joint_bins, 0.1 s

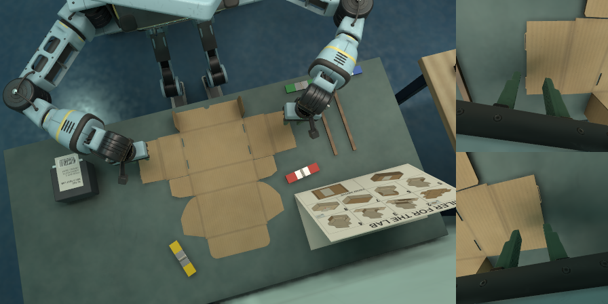R joints 116 51 -81 103 91 -90 54, 523 -249 857, 0 10 -99, -4 -99 -10, 36. L joints 126 54 -94 99 97 -85 32, 531 284 860, -1 -12 -99, -22 -97 12, 36. Torso joints 327. Base. Camera 805 -29 1986, -20 6 -98, 26 97 1

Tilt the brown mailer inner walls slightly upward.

123 131 128 128 125 134 125 83 124 127 127 126 125 132 137 84 128 128 128 128
